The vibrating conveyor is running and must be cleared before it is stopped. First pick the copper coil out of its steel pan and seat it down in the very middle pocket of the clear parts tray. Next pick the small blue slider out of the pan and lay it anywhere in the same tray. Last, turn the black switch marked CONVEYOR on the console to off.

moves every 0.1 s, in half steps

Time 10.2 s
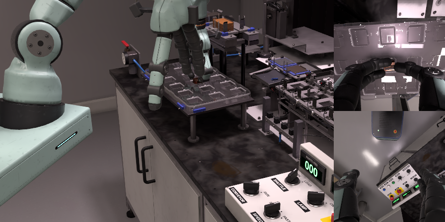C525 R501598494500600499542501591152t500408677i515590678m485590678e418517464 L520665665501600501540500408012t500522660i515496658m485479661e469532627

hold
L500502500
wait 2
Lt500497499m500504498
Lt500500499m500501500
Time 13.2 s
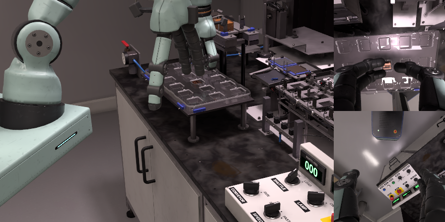C525 R501598494500600499542501591152t500408677i515590678m485590678e418517464 L528654664505600502538500407018t500521659i515481660m485481660e465528625

L598494481502514490500t500501500i500501500m500501500
L604498481504512489500t500501500
L604498481504512489500t500497499i500503499m500503499
L604498481503514486500t500499500i500500501m500500501
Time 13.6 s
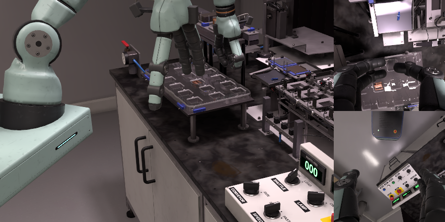C525 R501598494500600499542501591152t500408677i515590678m485590678e418517464 L550653660512599503528499404015t500520658i515483659m485483659e474535623

L604500483503514486500t500499501
L602506487505512487500t500500501i500498501m500499501
L598512496504508491500
L592516507502504494500
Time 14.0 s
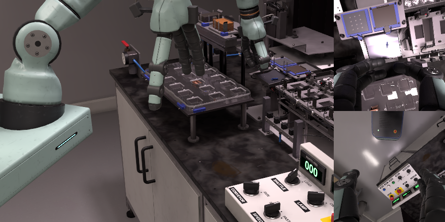C525 R501598494500600499542500591152t500408677i515590678m485590678e418517464 L571655658519598504521500402016t500520659i515482660m485482660e484545622

L582520520501502496500
L570522524
L548526519
L530526512
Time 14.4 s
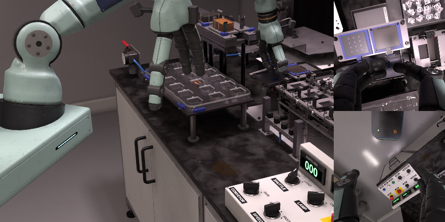C525 R501598494500600499542501591152t500408677i515590678m485590678e418517464 L584660662520598504520500402016t500520659i515481660m485482660e494561623

L513516505
L504504501
hold
hold
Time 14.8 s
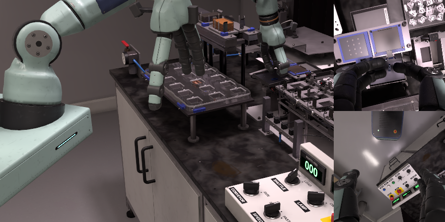C525 R501598494500600499542501591152t500408677i515590678m485590678e418517464 L586661662520598504520500402016t500520659i515481660m485482660e495564623

hold
L497510503497500497500
L491518505493500495500
L491522507
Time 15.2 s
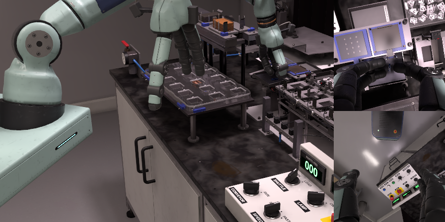C525 R501598494500600499542500591152t500408677i515590678m485590678e418517464 L585663662523597502520497402016t500520659i515483660m485482660e494564625

L495520507
L499514504498500499500
R500500500 L502504501
hold
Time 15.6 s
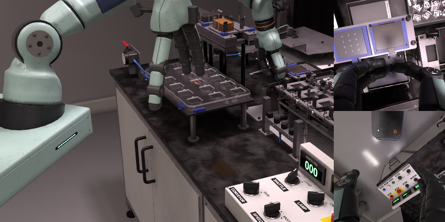C525 R501598494500600499542501591152t500408677i515590678m485590678e418517464 L584666663523597502521497402016t500520659i515482660m485482660e494564626

hold
Li500498500
L500500500t500496500i500503500m500504500
Lt500495500i500505500m500505500
L499502502t500495500m500505499
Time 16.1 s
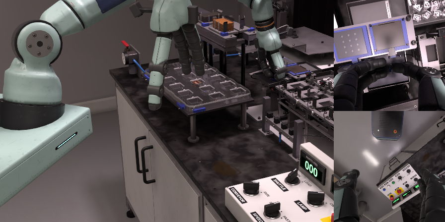C525 R501598494500600499542501591152t500408677i515590678m485590678e418517464 L584666663523597502521497402009t500516659i515485660m485486660e494564626

L500504500t500496500i500505500m500506500
Lt500497500i500505500m500505500
Lt500497500i500505500m500505500
Lt500497500i500505500m500501500
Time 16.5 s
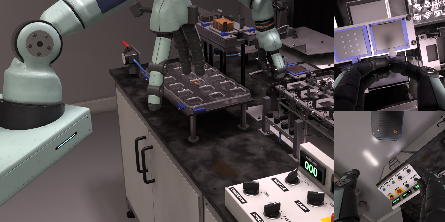C525 R501598494500600499542501591152t500408677i515590678m485590678e418517464 L584666663523597501521496402000t500513659i515491660m485490660e494565626

Lt500500499i500500499m500501499
Lt500499498i500499499m500503498
hold
Lt500497499i500501500m500504499
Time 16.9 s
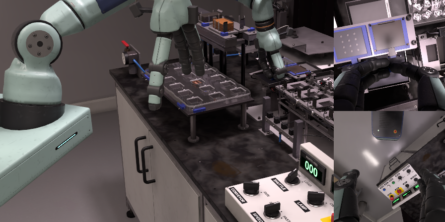C525 R501598494500600499542501591152t500408677i515590678m485590678e418517464 L584666663523597501521496402000t500513658i515491659m485491660e494565626

Lm500503499
hold
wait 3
L500496500
L500490500
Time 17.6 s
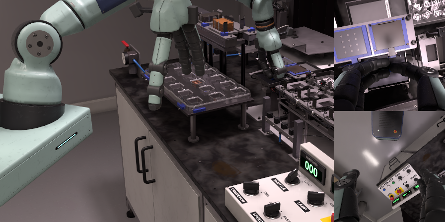C525 R501598494500600499542501591152t500408677i515590678m485590678e418517464 L584666663523597501521496402000t500512658i515492659m485490660e494565626

L500484500
L500482500
L500482500
L502480501
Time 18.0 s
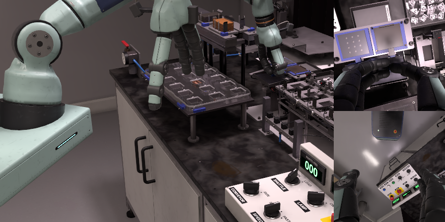C525 R501598494500600499542501591152t500408677i515590678m485590678e418517464 L584662663523597501521496402000t500512658i515492659m485490660e493563626

L502476501
L500476500
L498484499
hold
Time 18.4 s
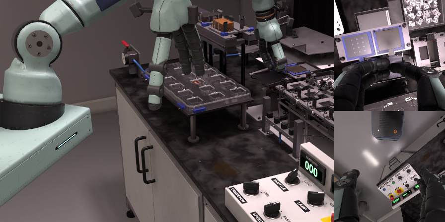C525 R501598494500600499542501591152t500408677i515590678m485590678e418517464 L584658663523597501521496402000t500512658i515492659m485490660e493561625

hold
hold
L481496493
L461494484
L440490478e458432503
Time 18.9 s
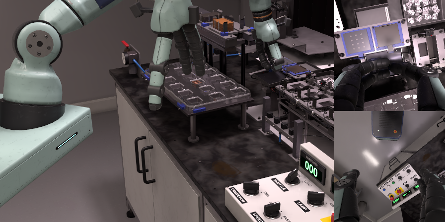C525 R501598494500600499542501591152t500408677i515590678m485590678e418517464 L580658661523597501521496402000t500512658i515492659m485490660e490556625

L424490474
L412494471
L406496467
L400500464
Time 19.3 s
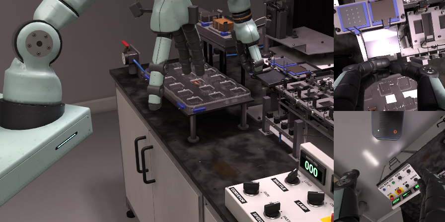C525 R501598494500600499542501591152t500408677i515590678m485590678e418517464 L563657655524597502521497402000t500512658i515492659m485490660e478540625

L398504464
L401508463
L408510461
L435518470
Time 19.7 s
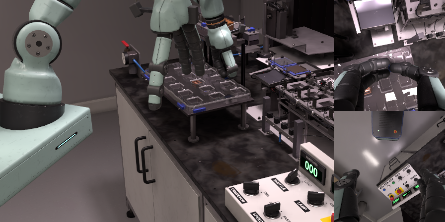C525 R501598494500600499542501591152t500408677i515590678m485590678e418517464 L542658648524597502521497402000t500512658i515492659m485490660e467528622

L468532483
L491536494
L501530498
L502516501
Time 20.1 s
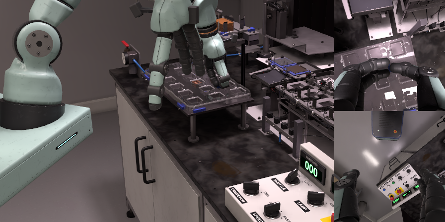C525 R501598494500600499542501591152t500408677i515590678m485590678e418517464 L538664645523597501521496402000t500512658i515492659m485490660e468529623

Li500501500m500505498
hold
hold
Lt500499499m500503499
